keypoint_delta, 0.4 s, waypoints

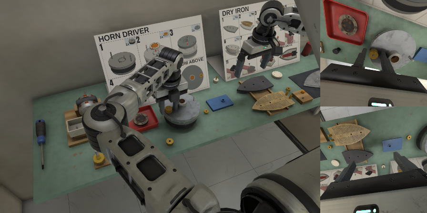R 329 520 657, 0 100 0, -90 0 -43, 110. L 27 595 533, 0 100 0, 91 0 41, 40. Base. Camera 677, 0 74 67, 100 1 0

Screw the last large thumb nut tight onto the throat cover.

R500500501499500499500500499 L500465490499500512501500488 B500500500
